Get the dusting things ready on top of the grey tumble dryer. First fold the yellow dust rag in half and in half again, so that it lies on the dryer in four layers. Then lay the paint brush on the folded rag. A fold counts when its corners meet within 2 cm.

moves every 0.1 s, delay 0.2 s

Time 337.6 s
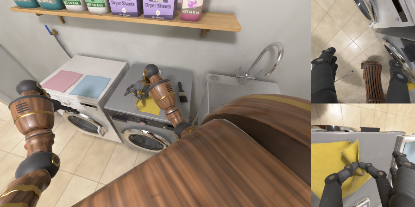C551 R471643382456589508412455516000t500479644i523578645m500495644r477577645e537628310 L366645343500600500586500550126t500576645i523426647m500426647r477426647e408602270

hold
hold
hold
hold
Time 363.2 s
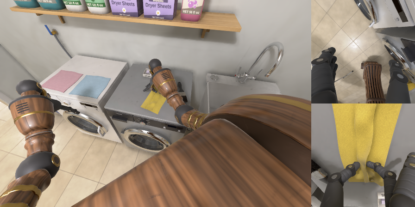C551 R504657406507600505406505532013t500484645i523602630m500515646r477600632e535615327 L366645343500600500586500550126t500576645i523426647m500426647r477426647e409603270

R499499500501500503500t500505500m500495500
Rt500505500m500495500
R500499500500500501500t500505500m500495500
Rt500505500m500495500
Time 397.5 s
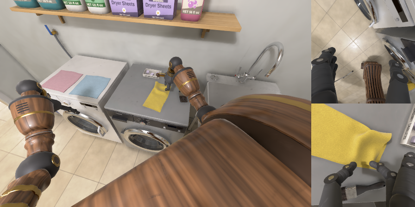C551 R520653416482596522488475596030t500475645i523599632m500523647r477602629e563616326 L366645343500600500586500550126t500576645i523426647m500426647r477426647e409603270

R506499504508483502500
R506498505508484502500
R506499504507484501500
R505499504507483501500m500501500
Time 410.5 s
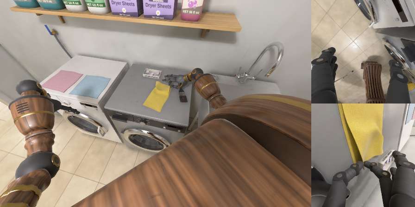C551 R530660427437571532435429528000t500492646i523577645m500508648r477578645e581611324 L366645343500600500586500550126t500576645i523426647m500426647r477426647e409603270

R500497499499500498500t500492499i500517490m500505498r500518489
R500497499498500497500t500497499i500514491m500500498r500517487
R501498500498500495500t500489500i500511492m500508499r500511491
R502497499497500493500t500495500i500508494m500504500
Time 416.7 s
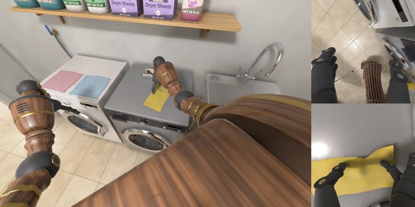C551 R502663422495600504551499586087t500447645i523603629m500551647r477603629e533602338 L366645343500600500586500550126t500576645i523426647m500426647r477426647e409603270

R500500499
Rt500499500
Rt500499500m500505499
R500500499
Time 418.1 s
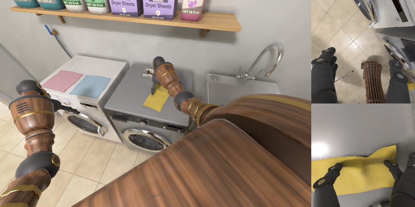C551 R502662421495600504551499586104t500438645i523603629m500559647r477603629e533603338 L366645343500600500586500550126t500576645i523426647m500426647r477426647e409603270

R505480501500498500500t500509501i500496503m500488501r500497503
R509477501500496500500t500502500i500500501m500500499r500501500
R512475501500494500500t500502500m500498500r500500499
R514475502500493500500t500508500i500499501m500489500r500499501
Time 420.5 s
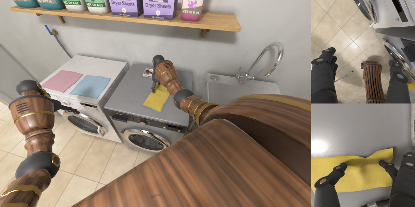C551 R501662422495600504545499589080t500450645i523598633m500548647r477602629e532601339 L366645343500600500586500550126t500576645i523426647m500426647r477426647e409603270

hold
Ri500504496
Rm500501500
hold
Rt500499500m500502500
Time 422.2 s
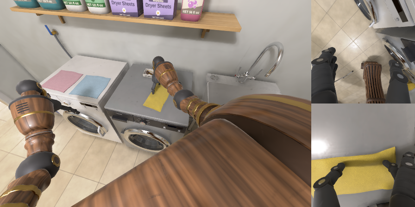C551 R501663422495600504545499589096t500443645i523597634m500557647r477603629e532602339 L366645343500600500586500550126t500576645i523426647m500426647r477426647e409603270

R500502498i500504496
Rt500492499m500507499
Ri500504497
R500501500t500496500i500503498m500505499
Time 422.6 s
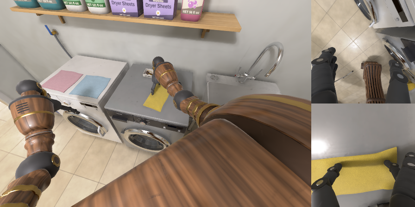C551 R501663422495600504545498589108t500435644i523599632m500561646r477603629e533602338 L366645343500600500586500550126t500576645i523426647m500426647r477426647e409603270

Rt500498500i500504497
R500500500t500500501i500501499m500503500
R500498500t500509502m500493501r500499501
R501494500t500515503i500496503m500483502r500496503
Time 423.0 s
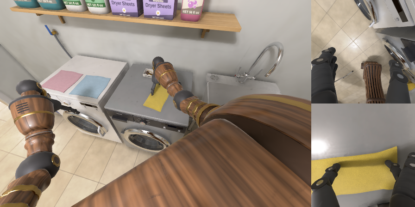C551 R501663422495600504545499589112t500433644i523602630m500563646r477603629e532602338 L366645343500600500586500550126t500576645i523426647m500426647r477426647e409603270

R502488501t500521502i500494505m500472501r500494505
R505482502500499500500t500499499i500501499m500504499r500500499
R511478504500498500500t500493499r500504497
R516477506500497500500
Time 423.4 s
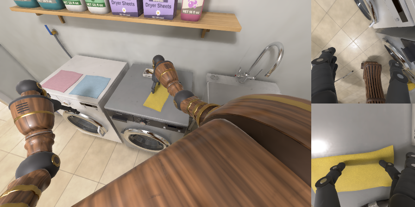C551 R502658422495600504544499590078t500448646i523599632m500544648r477598633e533602339 L366645343500600500586500550126t500576645i523426647m500426647r477426647e409603270

R518478508500496501500
R518480508500496500500
R513485505
R507491503499499500500
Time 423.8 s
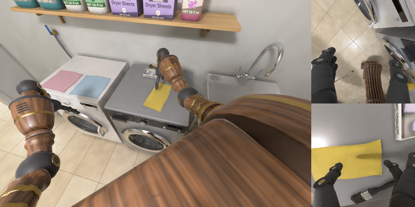C551 R509649425494600504540498592103t500439645i523602629m500560646r477603629e538599341 L366645343500600500586500550126t500576645i523426647m500426647r477426647e409602270

R503496501
hold
hold
hold
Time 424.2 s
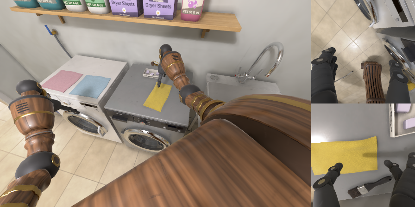C551 R512647426494600503539499592104t500438645i523602629m500560646r477603629e539598342 L366645343500600500586500550126t500576645i523426647m500426647r477426647e409603270

hold
R500500500t500501500m500499500
R501501501501499501500t500507500i500499501m500491501r500499501
R502502502501499502500t500504500i500501500m500496500r500499500
R503503502t500504500i500500501m500494501
R503502502500500502500t500510501i500496503m500485501r500497503
R502502503t500502500i500500499m500497500r500502499
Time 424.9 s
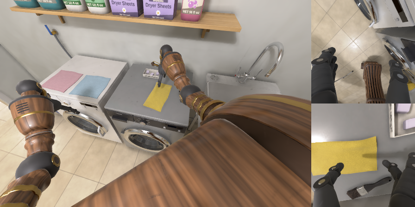C551 R512648427493600504538499593095t500442645i523603629m500555647r477601630e540598342 L366645343500600500586500550126t500576645i523426647m500426647r477426647e409603270

R502503502500499501500t500501499i500502498m500498499
R502502502501499502500t500500499
R502502502t500502499m500498499
R502502502500500501500t500505500m500498500
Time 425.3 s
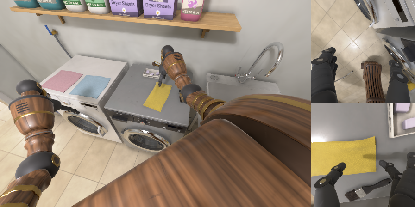C551 R513649428490599504537500593085t500446645i523602629m500549647r477602630e541597343 L366645343500600500586500550126t500576645i523426647m500426647r477426647e409603270

R502503502500499502500t500506500m500496500
R502503502t500505500
R502503502500500501500m500495500
R502502503501500502500t500503500m500496500
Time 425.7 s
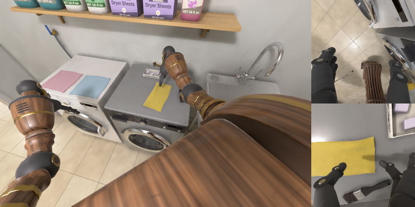C551 R514650429488599504536501593078t500450645i523603629m500546647r477602630e542596343 L366645343500600500586500550126t500576645i523426647m500426647r477426647e409603270

R503502502t500506500m500495500
R503502502500499501500t500503500m500496500
R502502502500499502500t500507500m500495500
R502502502t500504500m500495500
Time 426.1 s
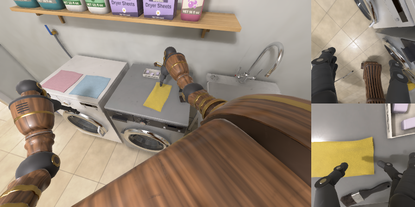C551 R515651430486599505536501593069t500454645i523603629m500541647r477602630e542596344 L366645343500600500586500550126t500576645i523426647m500426647r477426647e409603270

R502503502500500501500t500505500m500495500
R502502503501499502500t500505500m500495500
R502502503501499502500t500505500m500495500
R502503502t500505500m500495500
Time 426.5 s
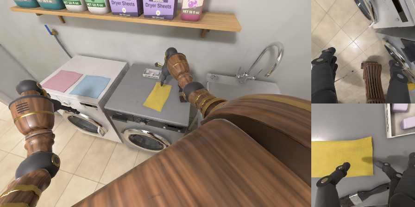C551 R515653431483599505535501594059t500459645i523603629m500536647r477602630e543595345 L366645343500600500586500550126t500576645i523426647m500426647r477426647e409603270

R502503502500500502500t500505500m500495500
R502505501t500505500
R502507501t500505500
R501510501t500502499i500499501m500496499
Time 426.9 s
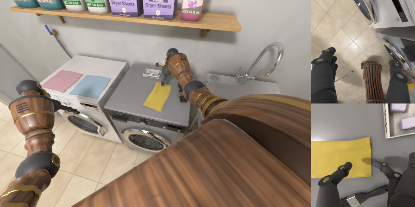C551 R516654432481598505534502594050t500464645i523603629m500531647r477602630e544594345 L366645343500600500586500550126t500576645i523426647m500426647r477426647e409603270

R500512500t500509498i500497503m500486496r500498501
R500513499t500503499i500499501m500496499r500500499
R500512500t500501501i500501500m500504501r500502498
R500509500r500502498
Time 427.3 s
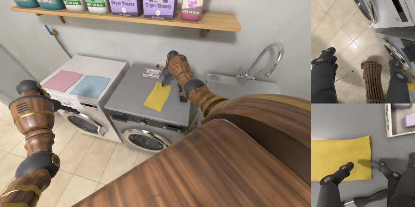C551 R517659433481598505534502594034t500470644i523602630m500522645r477600631e543592346 L366645343500600500586500550126t500576645i523426647m500426647r477426647e409603270

R500506500
Rr500503498
R500501499r500503498
Rr500504496
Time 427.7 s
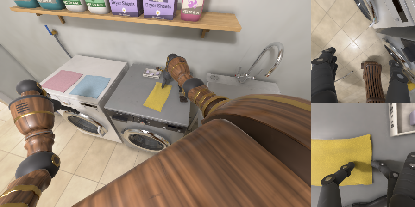C551 R517663433481598505534502594041t500469645i523602630m500528646r477598633e542591347 L366645343500600500586500550126t500576645i523426647m500426647r477426647e409603270

hold
Rt500504500m500497501
Rt500505500m500496500
Rt500505500m500495500
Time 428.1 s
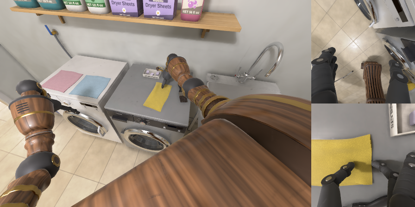C551 R517663433481598505534502594041t500470645i523601631m500528646r477599632e542591346 L366645343500600500586500550126t500576645i523426647m500426647r477426647e409603270

Rt500505500m500495500
Rt500505500m500495500
Rt500505500m500495500
Rt500505500m500495500
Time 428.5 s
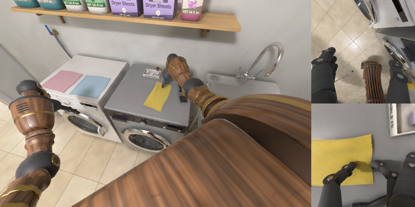C551 R517663433481598505534502594032t500474645i523601631m500524647r477598633e542591346 L366645343500600500586500550126t500576645i523426647m500426647r477426647e409603270

Rt500505500m500495500
Rt500505500m500495500
Rt500505500m500495500
Rt500506500m500495500
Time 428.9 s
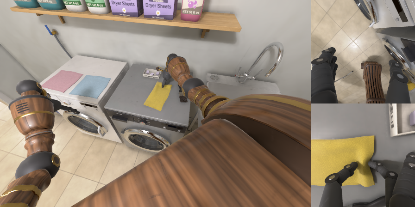C551 R517663433481598505534502594023t500479645i523601631m500519647r477598633e542591346 L366645343500600500586500550126t500576645i523426647m500426647r477426647e409603270

Rt500506500m500495500
Rt500506500m500495500
Rt500506500m500495500
Rt500506500m500495500
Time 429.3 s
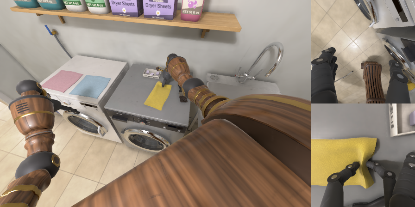C551 R517663433481598505534502594012t500484645i523601631m500514647r477598633e542591347 L366645343500600500586500550126t500576645i523426647m500426647r477426647e409603270

Rt500506500m500494500
Rt500506500m500494500
Rt500501499m500493499
Rt500506497i500501499m500491496
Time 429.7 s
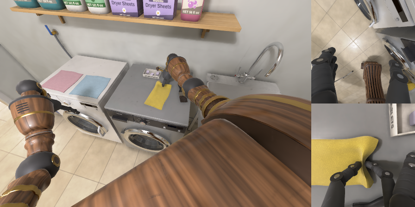C551 R516663433481598505534502594005t500488646i523601631m500511648r477598633e542591347 L366645343500600500586500550126t500576645i523426647m500426647r477426647e409603270

Rt500515493i500499501m500478489r500502499
Rt500522489i500496504m500469482r500498501
Rt500524488i500493506m500467480r500495504
Ri500492506r500494505
Rr500493505
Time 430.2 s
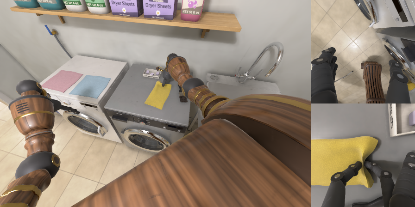C551 R517663433481598505534502594002t500489645i523600632m500509647r477598633e542591346 L366645343500600500586500550126t500576645i523426647m500426647r477426647e409603270

Ri500494504
Ri500494504
Ri500494504r500495503
R500501499t500521489i500495503m500470482r500494503
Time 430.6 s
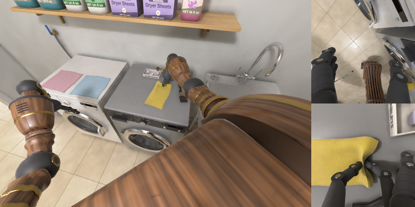C551 R517663433481598505534502594001t500490645i523591639m500508647r477590639e542591346 L366645343500600500586500550126t500576645i523426647m500426647r477426647e409603270

R500498498501500500500t500518491m500473485r500494503
R499494497502500500500t500517492i500498501m500475487r500495502
R498487493503500500500t500516493i500498501m500477488r500495502
R496481490505499499500t500515493i500498501m500478489r500495502
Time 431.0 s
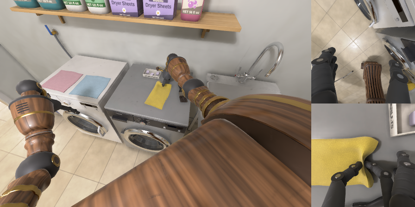C551 R516662432481598506534501594001t500490645i523585642m500508647r477583643e543595344 L366645343500600500586500550126t500576645i523426647m500426647r477426647e409603270

R495480486507499498500t500514494i500498501m500479490 L500499499
R494479483509500498500i500498501m500480490
R493479482510500498500t500513494i500498501
R492478480512499497500m500480490
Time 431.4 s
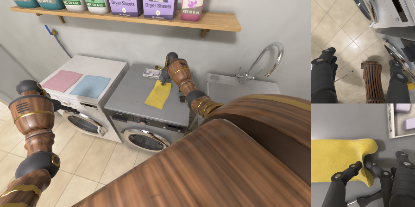C551 R515654428483597515534491594001t500490645i523583643m500509647r477578644e550608335 L366645343500600500586500550126t500576645i523426647m500426647r477426647e409602270

R490478476514499496500
R490480474515500496500i500499500m500481491
R490483475515500496500
R492487480512499497500i500498500
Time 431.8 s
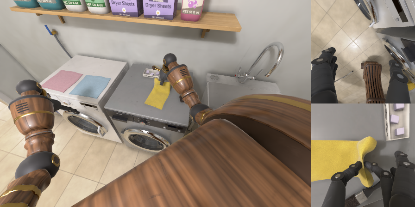C551 R511644418488593535532471590001t500490645i523581644m500509648r477578645e554619323 L366645343500600500586500550126t500576645i523426647m500426647r477426647e409602270

R494492487508499498500t500512495i500497501
R498496494504500499500
R499499498
hold
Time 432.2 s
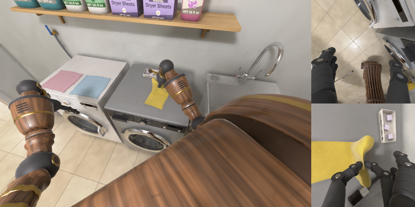C551 R508639411491587549530456584001t500490645i523579644m500509648r477578645e554625316 L366645343500600500586500550126t500576645i523426647m500426647r477426647e409602270

hold
hold
hold
hold
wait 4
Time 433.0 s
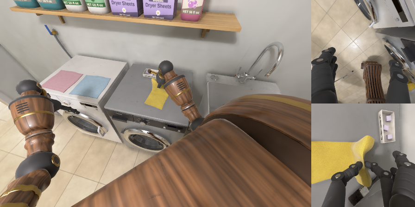C551 R508639411491586550530455584001t500490645i523578645m500509648r477578645e554625315 L366645343500600500586500550126t500576645i523426647m500426647r477426647e409602270

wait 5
R499501495503500499500
R497502489506500498500
R494504481509501497500
R492506476512501497500
R491508473514501496500
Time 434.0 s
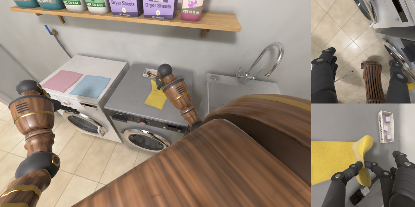C551 R506640406494582557530447580001t500490645i523578645m500509648r477578645e552629308 L366645343500600500586500550126t500576645i523426647m500426647r477426647e409602270

R491510473514501496500
R492514476512501497500
R493517479510500497500
R494518482509500497500
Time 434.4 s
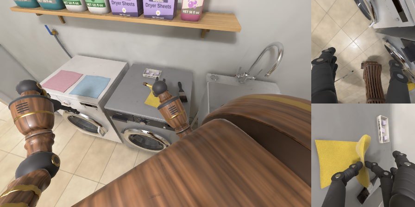C551 R503645395499570572527431567001t500490645i523578645m500509648r477578645e545638286 L366645343500600500586500550126t500576645i523426647m500426647r477426647e409602270

R495519485507500498500
R496518488504500499500
R497516491502500500500
R498512494
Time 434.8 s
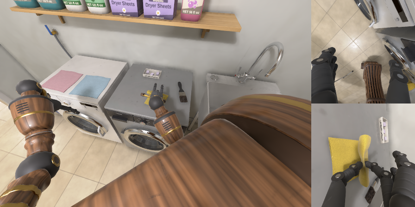C551 R500653389501562579525424560001t500491645i523578645m500509648r477578645e541639271 L366645343500600500586500550126t500576645i523426647m500426647r477426647e409602270

R499508496
hold
hold
hold
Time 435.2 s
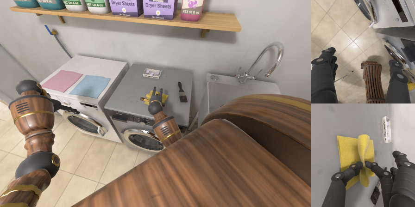C551 R499657387500561579525424559001t500491645i523578645m500509648r477578645e541640268 L366645343500600500586500550126t500576645i523426647m500426647r477426647e409602270

hold
hold
hold
R500499500
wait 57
R500499500t500509496i500505498m500484492r500504498
R500498500t500504498i500515492m500492496r500515492
R500497499t500495500i500518489m500503499r500523486
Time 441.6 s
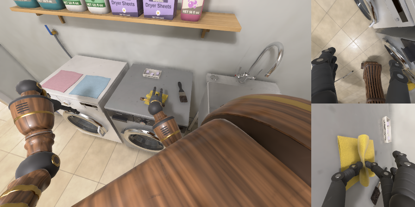C551 R499657387500561579525424559001t500491645i523579645m500510648r477578644e541640268 L366645343500600500586500550126t500576645i523426647m500426647r477426647e409602270

R500496498t500498500i500517488m500500499r500517489
R500494496t500491500i500513490m500507498r500511491
R501491493t500496500i500508494m500502499
R501488491t500490500m500508500
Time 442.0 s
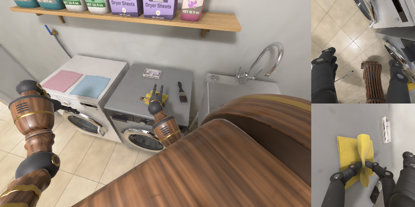C551 R499655386500561579525424559007t500487645i523598632m500512647r477599632e540639267 L366645343500600500586500550126t500576645i523426647m500426647r477426647e409602270

R500486490t500497500i500501499m500502500
R500487491499500501500t500493500m500508500
R500488492497500501500t500498500m500502500r500501500
R501489495496500502500t500493500i500503497m500508500
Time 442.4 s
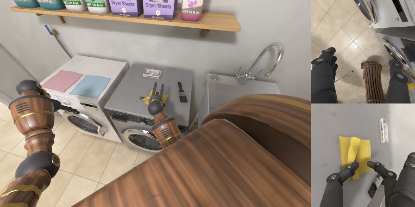C551 R499649382500562579526424560020t500480645i523601631m500518646r477602629e538639264 L366645343500600500586500550126t500576645i523426647m500426647r477426647e409603270

R501490498494499503500t500498500i500503498m500502500
R502491499493499503500t500492500m500507500
R502490499493499504500t500498500m500502500
R502491499493499504500t500492500m500507500
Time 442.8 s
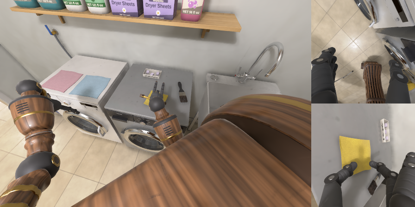C551 R500645380497568573528430566030t500475645i523601630m500523647r477603629e540639269 L366645343500600500586500550126t500576645i523426647m500426647r477426647e409603270

R501490499494499504500t500498500m500502500
R501491499494499503500t500492500m500507500
R502492499493499503500t500498500m500502500
R502493499495500502500t500494500m500506500
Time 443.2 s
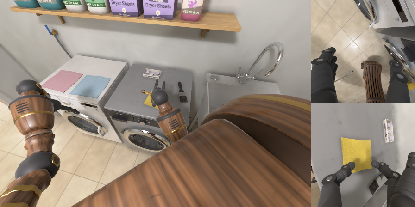C551 R500641380492575566530439573041t500470645i523602629m500529647r477603629e544639277 L366645343500600500586500550126t500576645i523426647m500426647r477426647e409602270

R501495499497500501500
R500497499498500501500
hold
R500499500
